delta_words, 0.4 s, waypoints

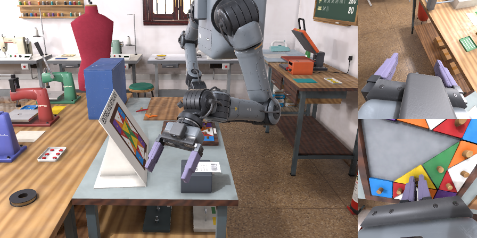R 89 613 1544, -1 100 0, -36 0 93, 11. L -29 393 710, -40 64 -66, -86 0 51, 94. Base. Camera 1489, 0 34 94, 100 0 0

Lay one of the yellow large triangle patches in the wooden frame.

R down 1 away 1 tipaway 0 open 19 L right 0 B500500500
